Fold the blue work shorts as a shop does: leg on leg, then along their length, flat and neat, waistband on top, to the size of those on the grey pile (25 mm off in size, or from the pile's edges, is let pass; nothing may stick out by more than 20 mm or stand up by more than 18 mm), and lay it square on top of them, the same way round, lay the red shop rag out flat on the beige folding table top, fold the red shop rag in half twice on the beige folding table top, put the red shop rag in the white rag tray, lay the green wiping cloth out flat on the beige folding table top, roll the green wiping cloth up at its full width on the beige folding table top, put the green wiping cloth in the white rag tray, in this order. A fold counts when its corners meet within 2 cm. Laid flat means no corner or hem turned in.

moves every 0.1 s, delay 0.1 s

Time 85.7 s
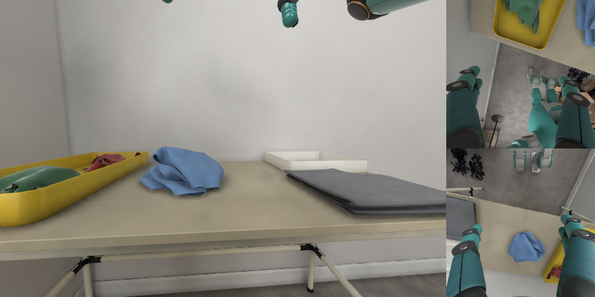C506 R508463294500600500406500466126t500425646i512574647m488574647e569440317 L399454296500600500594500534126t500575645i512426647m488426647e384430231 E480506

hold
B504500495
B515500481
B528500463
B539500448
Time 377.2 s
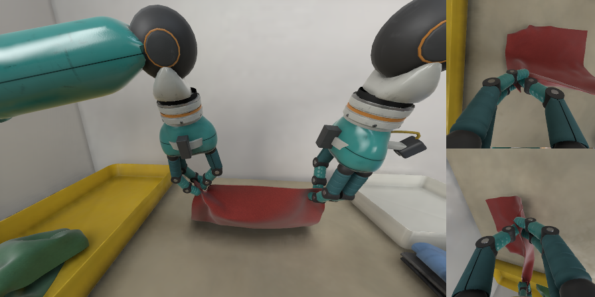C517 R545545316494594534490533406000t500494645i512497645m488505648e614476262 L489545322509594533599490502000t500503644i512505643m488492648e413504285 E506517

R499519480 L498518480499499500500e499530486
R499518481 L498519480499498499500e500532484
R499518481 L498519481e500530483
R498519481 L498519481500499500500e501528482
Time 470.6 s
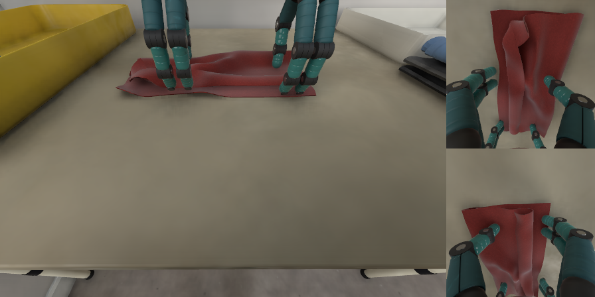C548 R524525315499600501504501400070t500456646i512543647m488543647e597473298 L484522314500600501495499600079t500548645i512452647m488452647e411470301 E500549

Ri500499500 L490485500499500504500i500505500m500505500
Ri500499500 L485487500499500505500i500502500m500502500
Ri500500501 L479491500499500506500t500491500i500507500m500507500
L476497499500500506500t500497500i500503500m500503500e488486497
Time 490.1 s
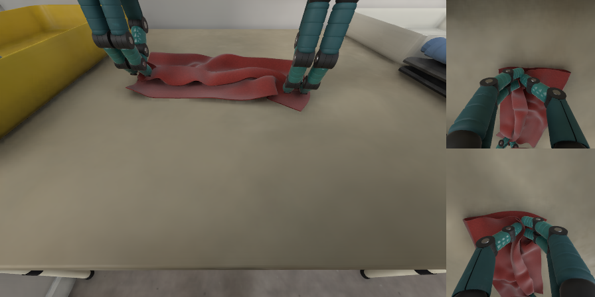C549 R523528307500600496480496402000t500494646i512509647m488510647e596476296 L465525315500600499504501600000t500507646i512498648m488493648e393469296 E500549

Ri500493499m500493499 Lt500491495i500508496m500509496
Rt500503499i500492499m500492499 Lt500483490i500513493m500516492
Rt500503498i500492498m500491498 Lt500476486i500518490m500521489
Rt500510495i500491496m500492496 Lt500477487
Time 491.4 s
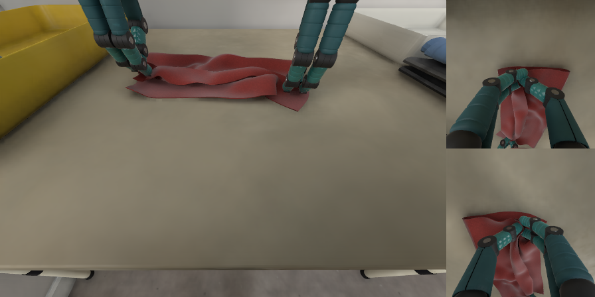C549 R523527307500600496480496402000t500494647i512506648m488507648e596476296 L465525315500600499504501600000t500505645i512503645m488494648e393469296 E500549

R501486509501495500500 L499488504500499500500
R501482511501494500500 L500485506
R501480512501494500500 L499483507500499500500
R501479513501493500500 L498482507501499500500
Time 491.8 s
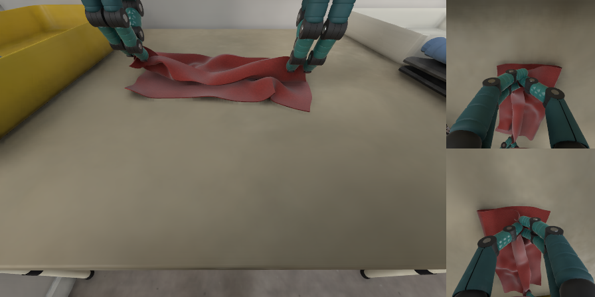C549 R524521311500600498488498401000t500495647i512506648m488507648e596473297 L465519317500600499503501600000t500505645i512503645m488494648e393465297 E500549

R501479512501493500500 L498482507501499500500
R502481511501494500500 L498483507500499500500
R502485509501496500500 L499487505500499500500
R501489507501497500500 L500492503500499500500
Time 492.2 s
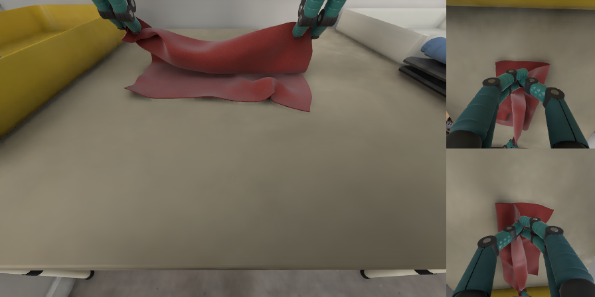C549 R524512316500600499497499400000t500495647i512505648m488507648e595468298 L464511320500600500501500600000t500504645i512503645m488494648e393461297 E500549

R500494504 L500495502
hold
L500500500
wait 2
R503496503502500500500 L501497503502500500500
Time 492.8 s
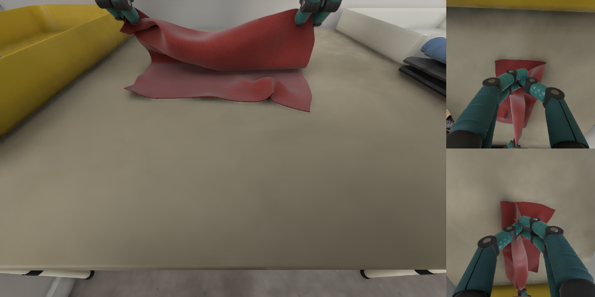C549 R524510318500600500499500400000t500495647i512505648m488507648e595466299 L464510320500600500500500600000t500504645i512504645m488494648e393460297 E500549

R505491507503500501500 L503493507503500500500
R507485511505500501500e507482497 L506488510504500500500
R508481515506500500500e508474497 L508486513506500500500
R509478518507500500500 L509484515507500500500
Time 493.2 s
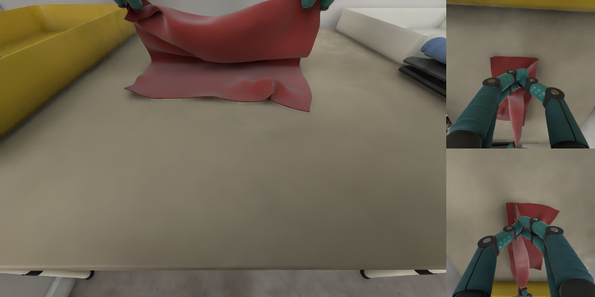C549 R527505322499600506499506400000t500495647i512505648m488507648e597462298 L466506324500600505500495600000t500504645i512504645m488494648e394458298 E500549

R510478520507500500500 L509483516507500500500
R509478521507499500500 L508482517508500500500
R508479521508500500500 L507482518508500500500
R507480521508500500500 L505482519507500500500
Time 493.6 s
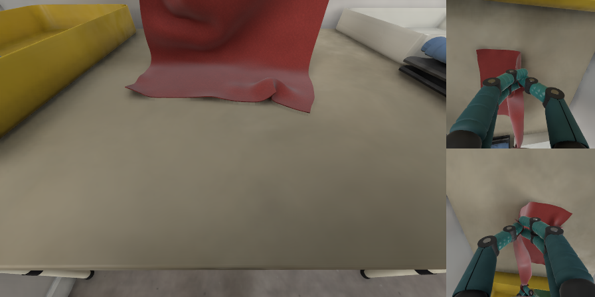C548 R534492330499599516501516401000t500495647i512505648m488507648e603452297 L472495330500599517499483599000t500504645i512504645m488494648e402452298 E500549

R505479522508500500500 L503483519507500500500
R502479522507500500500 L501484520508500500500i500512493
R499480521507500500500 L500484521508500500500
R499481522507500500500 L500484521507500500500
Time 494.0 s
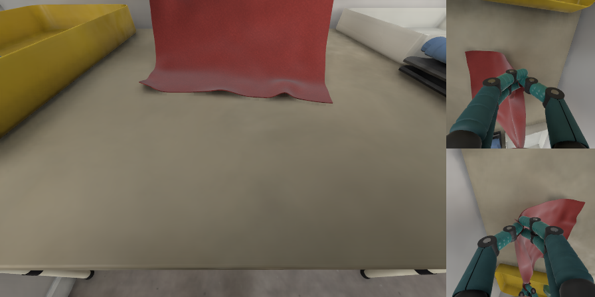C548 R535483340499596527501527404000t500495647i512506648m488507648e603448297 L473488339499596527499473596000t500504645i512504645m488494648e404448299 E500549

R500481523507500500500 L500484521506500500500
R500481523507500500500 L500483523506500500500
R500481523507500500500 L500484523507500500500
R500481524507500500500e494489502 L500484524507500500500
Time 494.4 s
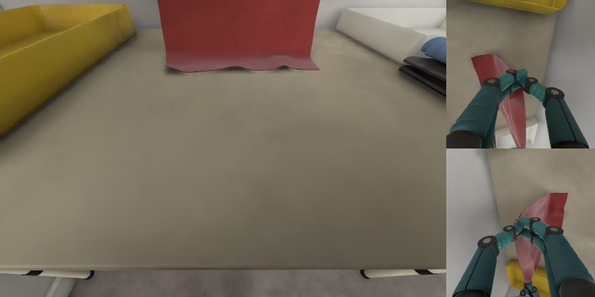C548 R535475350499593537501537407000t500495647i512506648m488507648e600445298 L473480349499593536499464593000t500504645i512504645m488494648e406445300 E500549

R500482524507500500500 L500484525507500500500e505491501
R500482524507500500500 L500484525507500500500
R499482525507500500500 L500484525507500500500
R500483525506500500500 L500487526506500500500
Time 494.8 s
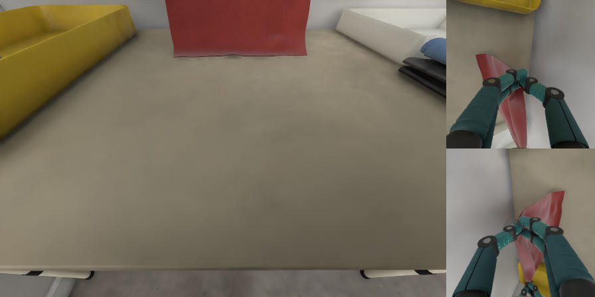C549 R532469362499589546500546411000t500495647i512506648m488507648e593443299 L471476362500589546500454589000t500504645i512504645m488494648e405445303 E500549

R500483525506500500500 L499486527507500500500
R500484524507500500500 L500486526507500500500
R500486523506500500500 L500487523506500500500
R500489519505500500500 L500489518505500500500
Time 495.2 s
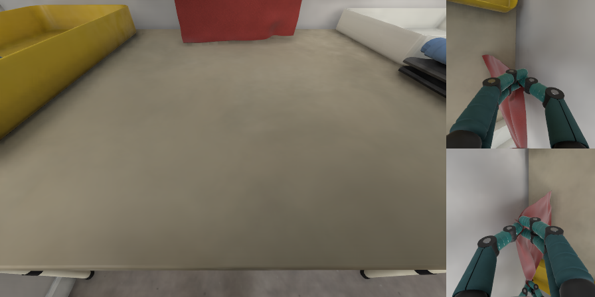C549 R533462373499584554500554416000t500495647i512506648m488507648e589441301 L471470374500584554500446584000t500504645i512504645m488494648e409443304 E500549

R500493514504500500500 L500492514504500500500
R500496507 L500496508
hold
hold
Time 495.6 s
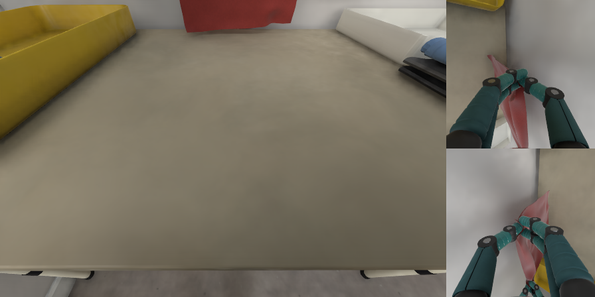C549 R533459378499582557500557418000t500495647i512506648m488507648e586440302 L470467379500582557500443582000t500504645i512504645m488494648e412442305 E500549

hold
hold
hold
E500493
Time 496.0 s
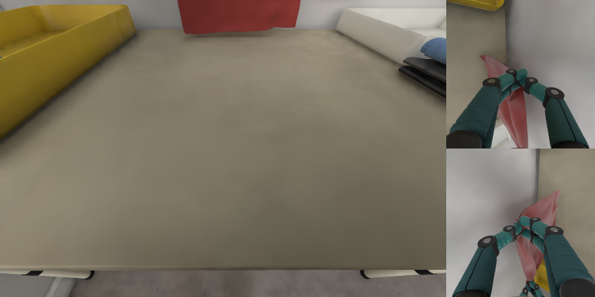C549 R532459378499582557500557418000t500495647i512506648m488507648e587440302 L470467379500582557500443582000t500504645i512504645m488494648e411442305 E500549

E500471
E500444
E500426
E500430
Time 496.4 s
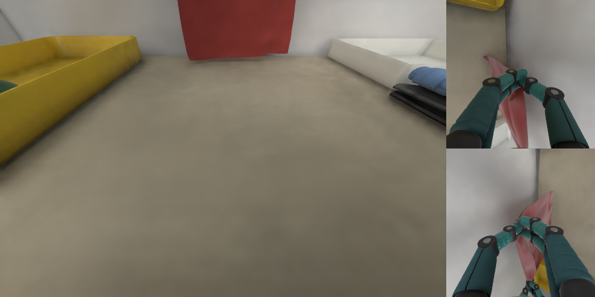C543 R533461377499582557500557418000t500495647i512506648m488507648e587442301 L470469378500582557500443582000t500504645i512504645m488494648e411444304 E500540

E500454
hold
hold
hold
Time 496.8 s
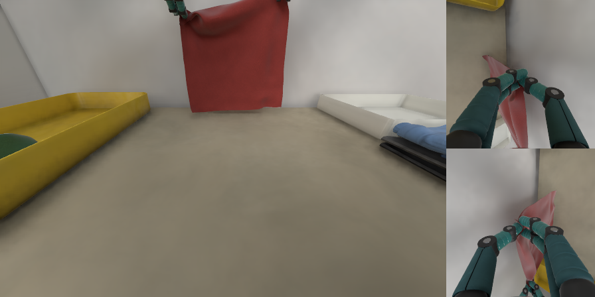C529 R533464377499582557500557418000t500495647i512506648m488507648e587445301 L471472377500582557500443582000t500504645i512504645m488494648e412447303 E500529

hold
hold
hold
hold
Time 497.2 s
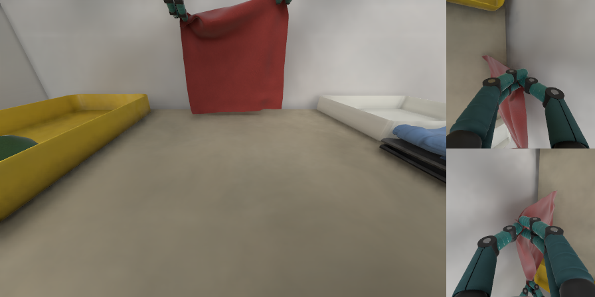C529 R534465375499582557500557418000t500495647i512506648m488507648e588446298 L472474375499582557500443582000t500504645i512504645m488494648e413449301 E500529

hold
hold
hold
hold
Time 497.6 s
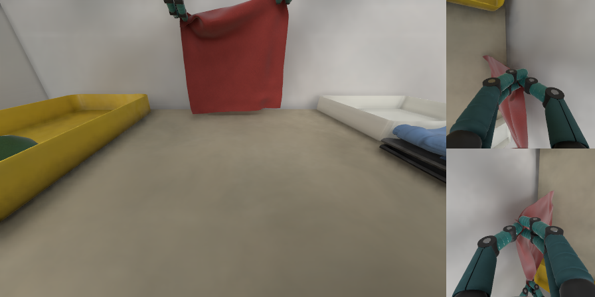C529 R534465375499582557500557418000t500495647i512506648m488507648e588446298 L472474375499582557500443582000t500504645i512504645m488494648e413449301 E500529

hold
hold
hold
R500503499 L500499499
R499507498499500500500 L500498498499500500500
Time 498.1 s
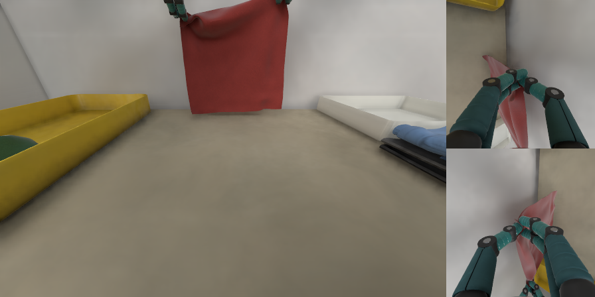C529 R534465375499582557500557418000t500495647i512506648m488507648e588446298 L472474375499582557500443582000t500504645i512504645m488494648e413449301 E500529

R499510496498500500500 L499497496
R498512494498500500500 L498498494498500499500
R498512492498501500500 L497498492498500499500
R498510491498501500500 L497499491498500500500
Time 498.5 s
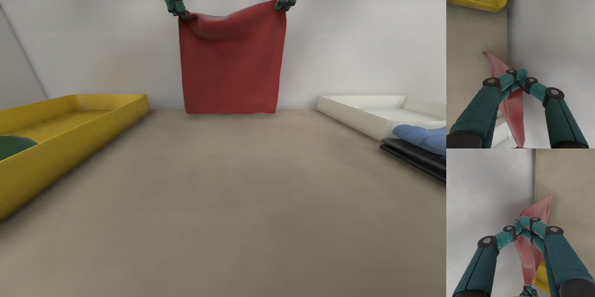C529 R533469373499583556500556417000t500495647i512506648m488507648e589448298 L471473373500583556499444583000t500504645i512504645m488494648e413448300 E500529

R498509489497500500500 L498501489497500500500
R498508488497500500500 L499503488497500500500
R498507487497500500500 L499504487497500500500
R497506485497500500500 L499505485497500500500
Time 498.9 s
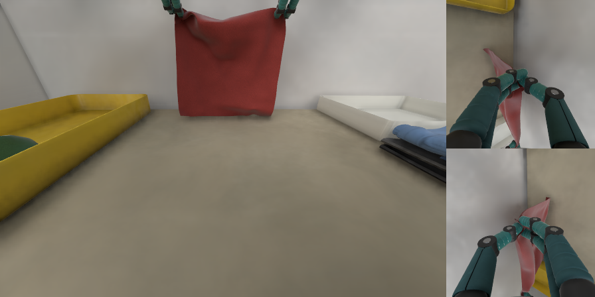C529 R532474368499585553500553415000t500495647i512506648m488507648e591450298 L471473368500585553499447585000t500504645i512504645m488494648e410448299 E500529

R497506484497500500500 L499506485497500500500
R498507485497500500500 L498507486497500500500
R499507486497500500500 L498507486497500500500
R499507487497500500500 L499507486497500501500
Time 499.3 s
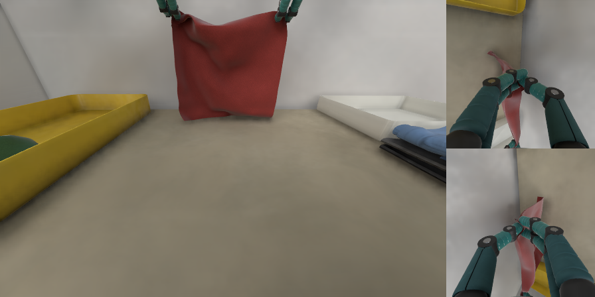C529 R531477361499587549500549413000t500495647i512506648m488507648e592451297 L470476361500587549499451587000t500504645i512504645m488494648e408449298 E500529

R499507487497500500500 L499507487497500500500
R499507487497500500500 L498508487497500500500e494499497
R499507487497500500500 L498508487497500500500
R500507488497500500500 L499508489497500500500
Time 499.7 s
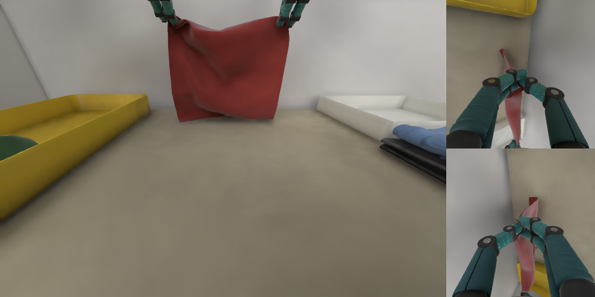C529 R531480355500589545500545411000t500495647i512505648m488507648e594452297 L469479355500589545499455589000t500504645i512504645m488494648e405450297 E500529

R500506491 L500507491
R499503494498499500500 L501505493499500500500
R499501497 L500503497499500500500
hold
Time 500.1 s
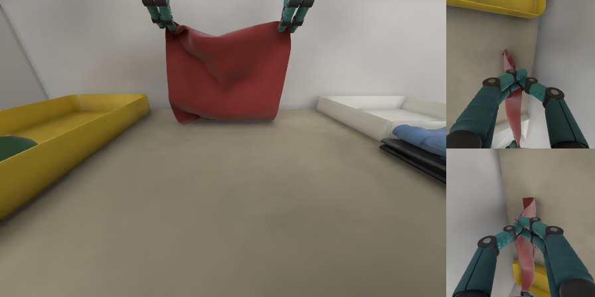C529 R531482351499591542500542409000t500495647i512505648m488507648e595453296 L469482351500590543499457590000t500504645i512504645m488494648e403451297 E500529

L500500500
hold
hold
R500499500 L500499500
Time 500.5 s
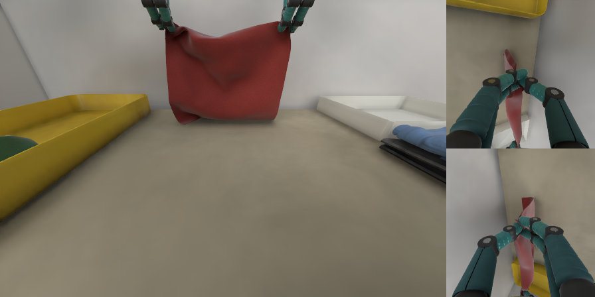C529 R531483351499591542500542409000t500495647i512505648m488507648e595453296 L469483351500591542499458591000t500504645i512504645m488494648e403451297 E500529

R501492502 L501494501
R503483503 L502487502499500500500
R505474503499501500500 L503481503498500500500
R506470504498501500500 L504477503498500500500
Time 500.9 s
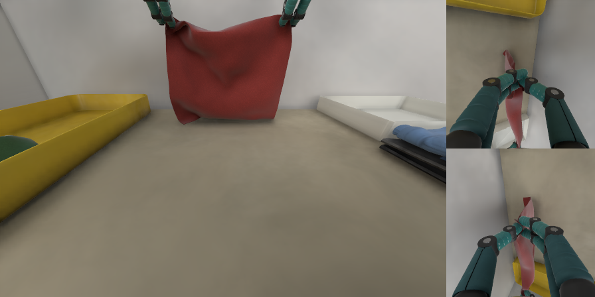C529 R531479351499591542501542409000t500495647i512505648m488507648e594451296 L470480351500591542499458591000t500504645i512504645m488494648e405449297 E500529

R504471503498500500500e495482499 L504478502497500501500
R503476501497500500500e496481498 L503482501497500501500
R503484497496500500500e497483497 L501488497496500500500e505494501
R501491492494500500500e498491498 L501494492494501500500e502490498
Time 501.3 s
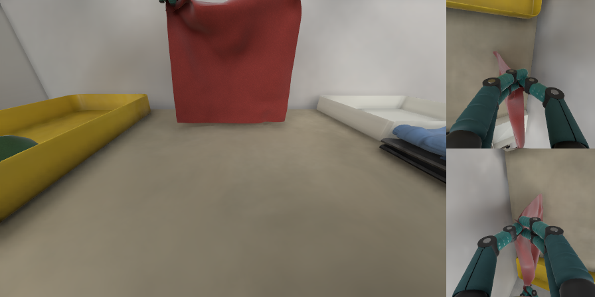C529 R533467353499592538500538408000t500495647i512505648m488507648e592444296 L471470352499593538499462593000t500504645i512504645m488494648e410444298 E500529

R500495483493500500500e502486494 L500499483493500500500e498487496
R500494474493500500500e507477489 L500497473492500500500e493484492
R501497464492500500500e510481487 L499499464492500500500e490486492
R501498460491500500500e511484487 L500499461492500500500e489485490
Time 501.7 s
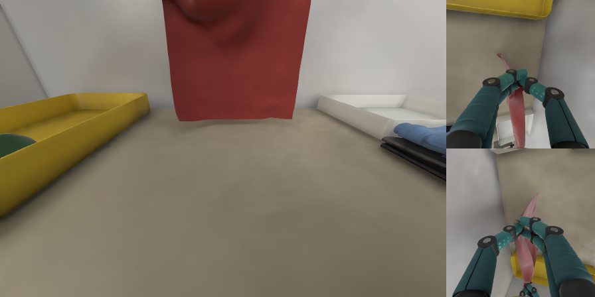C529 R533461347500596529500529404000t500495647i512505648m488507648e592434295 L470467347500596528500472596000t500504645i512504645m488494648e408437299 E500529

R501500461491500500500e510486488 L500502461491500500500e491487491
R500498463492500500500 L501500462491500500500
R500500466492500500500 L500501465492500500500
R500500469492500500500e505493493 L499501468492500500500e494496495
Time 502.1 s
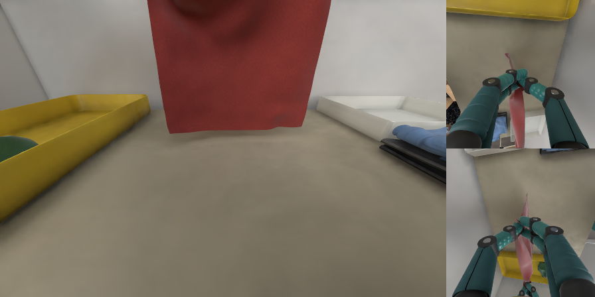C529 R534463327499599517500517401000t500495647i512505648m488507648e598431288 L471469327500599516500484599000t500504645i512504645m488494648e405434293 E500529

R499501470492500500500e505488490 L498500470492500500500e493489491
R498501469492500500500 L499499470492500500500
R500501469492500500500 L499500470492500500500e495494494
R500502470492500500500 L500502471492500500500
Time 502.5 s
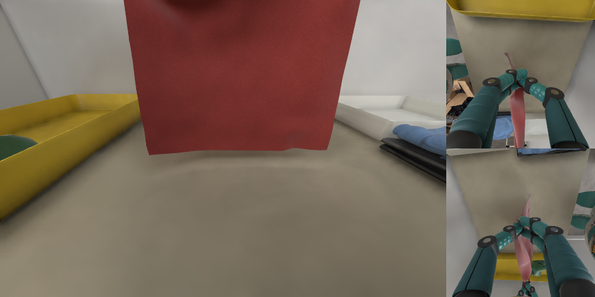C529 R533463313500600506500506400000t500495647i512505648m488507648e600427285 L471469313500600505500495600000t500504645i512504645m488494648e402431290 E500529

R500502471493500500500 L500502470493500500500
R501502471493500500500 L500502470493500500500
R501502471493500500500e506497494 L500501472493500500500
R501502474493500500500 L500501475493500500500
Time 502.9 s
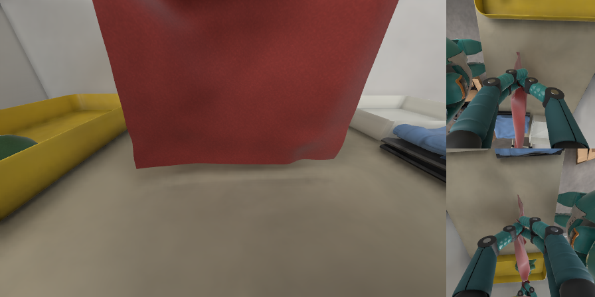C529 R534464300500600495500495400000t500495647i512505648m488507648e602427283 L471470299500600495500505600000t500504645i512504645m488494648e400430288 E500529

R500501479494500500500 L501501480495500500500
R500502485496500500500 L501502486496500500500
R500501492 L501501493
R500500498499500501500 L500500498
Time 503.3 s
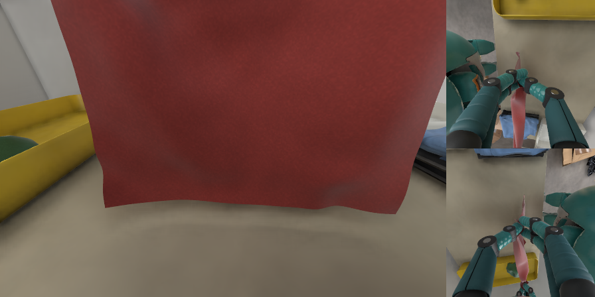C529 R534465290500599487500487401000t500495647i512505648m488507648e604427281 L471471290500599487500513599000t500504645i512504645m488494648e399430288 E500529

hold
hold
hold
hold
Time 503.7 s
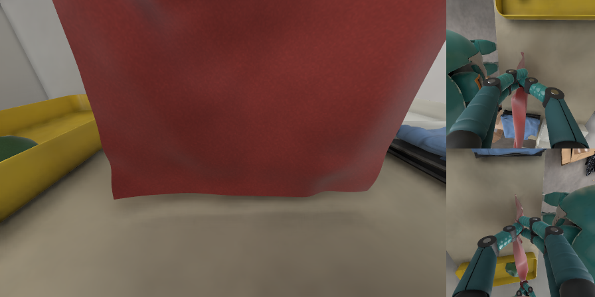C529 R534465289499599487500487401000t500495647i512505648m488507648e604427281 L471471289500599486500514599000t500504645i512504645m488494648e399430288 E500529

hold
hold
hold
hold
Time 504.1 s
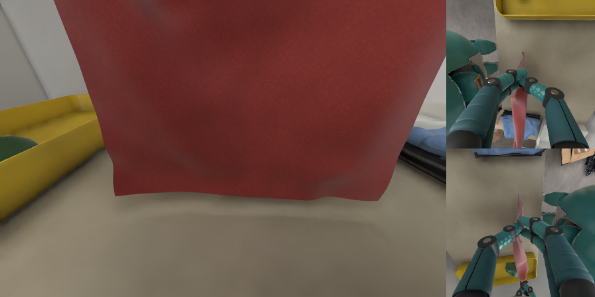C529 R534465289499599487500487401000t500495647i512505648m488507648e604427281 L471471289500599486500514599000t500504645i512504645m488494648e399430288 E500529

hold
hold
hold
hold
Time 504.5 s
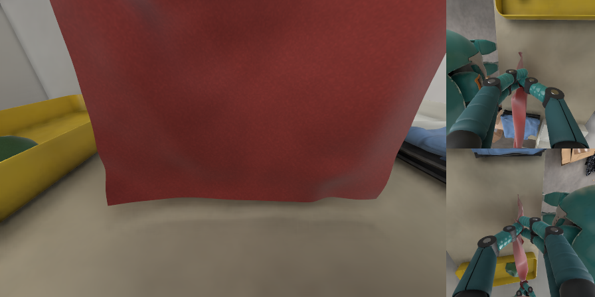C529 R534465289499599487500487401000t500495647i512505648m488507648e604427281 L471471289500599486500514599000t500504645i512504645m488494648e399430288 E500529

hold
hold
hold
hold
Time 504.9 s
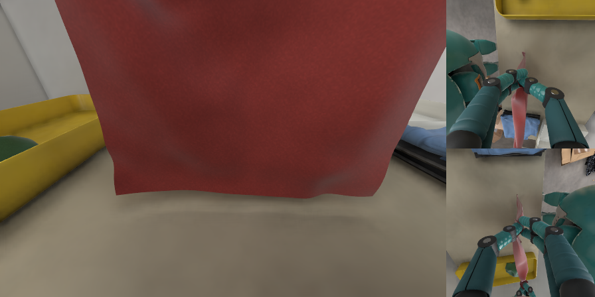C529 R534465289499599487500487401000t500495647i512505648m488507648e604427281 L471471289500599486500514599000t500504645i512504645m488494648e399430288 E500529

hold
hold
hold
hold
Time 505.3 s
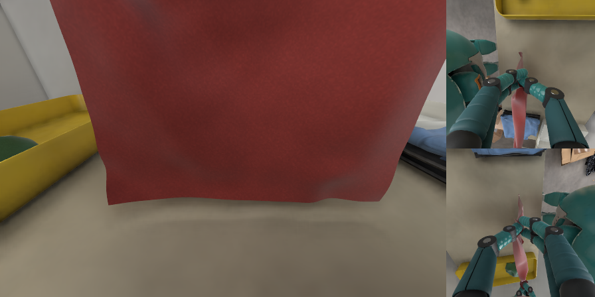C529 R534465289499599487500487401000t500495647i512505648m488507648e604427281 L471471289500599486500514599000t500504645i512504645m488494648e399430288 E500529

hold
hold
hold
hold
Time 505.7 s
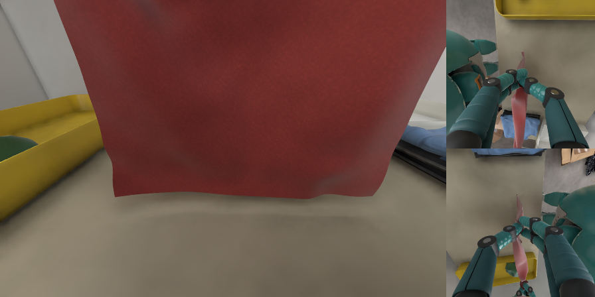C529 R534465289499599487500487401000t500495647i512505648m488507648e604427281 L471471289500599486500514599000t500504645i512504645m488494648e399430288 E500529

hold
hold
hold
hold
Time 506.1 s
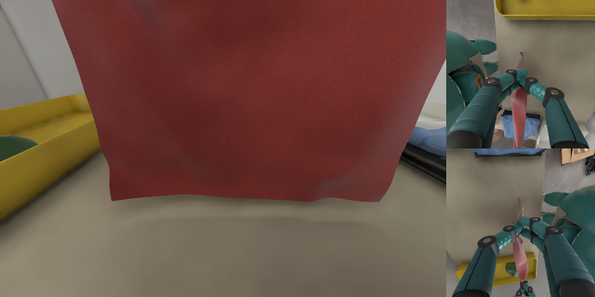C529 R534465289499599487500487401000t500495647i512505648m488507648e604427281 L471471289500599486500514599000t500504645i512504645m488494648e399430288 E500529

hold
hold
hold
R499504502 L501505502
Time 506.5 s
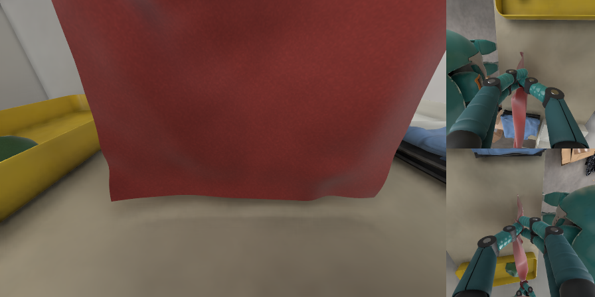C529 R534465289499599487500487401000t500495647i512505648m488507648e604427281 L471471289500599486500514599000t500504645i512504645m488494648e399430288 E500529

R499509506500500499500 L501510505
R499514510 L500515510
R499516514 L499519514e498508502
R500518518e498508505 L499520517
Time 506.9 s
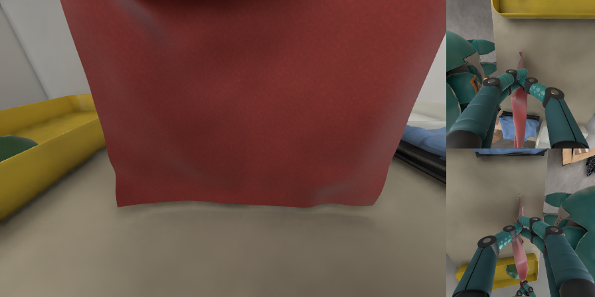C529 R534469292500599486500486401000t500495647i512505648m488507648e604429283 L471475292500599486500514599000t500504645i512504645m488494648e399432289 E500529

R500519521 L500519520500500499500
R499518523500500500500 L500518522
R499519523 L500518522
R500519523 L500518521
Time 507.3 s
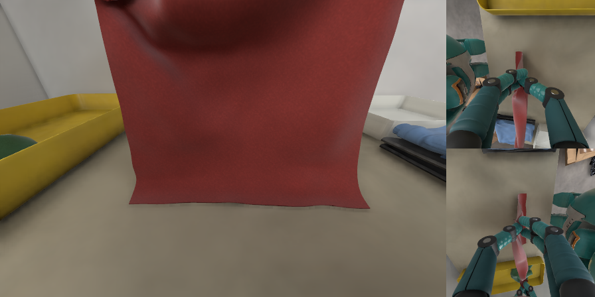C529 R532475303500599486500486401000t500495647i512505648m488507648e601431288 L470481303500599486500514599000t500504645i512504645m488494648e398435293 E500529

R501519523 L500519520
R500519523e495508507 L500519520
R499520522 L500519520
R500521521 L500519520
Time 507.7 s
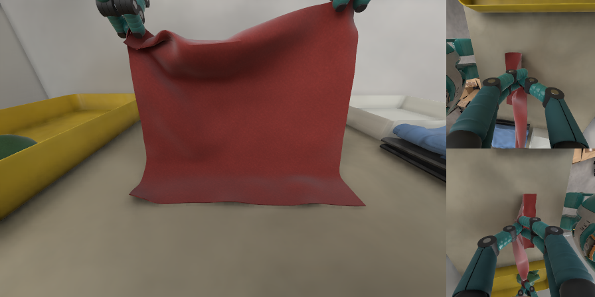C529 R532483314500599486500486401000t500495647i512505648m488507648e599436292 L470490312500599485500515599000t500504645i512504645m488494648e400440296 E500529

R501522521 L500520520
R501521522 L501518520
R500521522 L501518520
R500521522 L500518521
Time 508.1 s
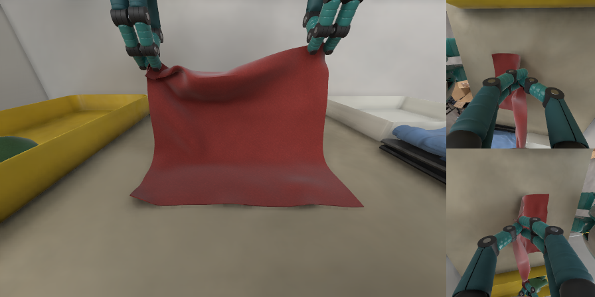C529 R533495321500599486500486401000t500495647i512505648m488507648e598444293 L471500318500599485500515599000t500504645i512504645m488494648e403447296 E500529

R500520522e491508507 L499517521
R500520522 L499517520
R501520521 L500517519
R501521521 L500518518
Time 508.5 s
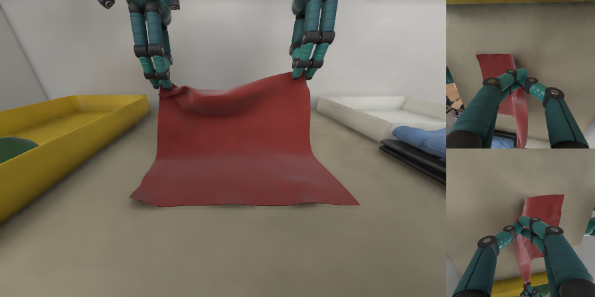C529 R533504331500599486500486401000t500495647i512505648m488507648e594448296 L471508327500599486500514599000t500504645i512504645m488494648e406452298 E500529

R500519522 L500517519
R500520522 L500517520e510506505
R500519523 L500517521
R501519523 L501516520
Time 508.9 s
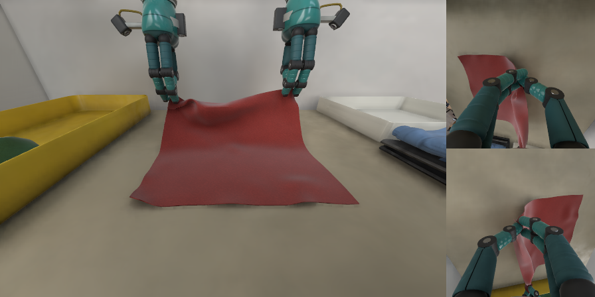C529 R533513340500599486500486401000t500495647i512505648m488507648e589454299 L471516336500599485500515599000t500504645i512504645m488494648e410456300 E500529

R501518523e484508507 L501517520
R500518522 L500517519
R500516520 L500514517
R501513515 L500511513
